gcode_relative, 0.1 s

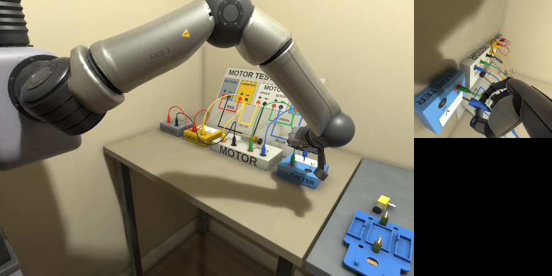R 553 -406 115, 77 -8 -63, 11 99 0, 2, tips 14 28 90, 17 47 91, 6 38 53, -8 36 47. Base. Camera -87 -581 404, 71 58 -39, 64 -77 1

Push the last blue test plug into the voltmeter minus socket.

G91 G1 X9.1 Y-0.6 Z-7.4 A0.0 B-2.7 C0.3 S0.1
M100 (thumb) -0.5 2.1 -1.1
M100 (index) -0.1 -1.3 -1.1
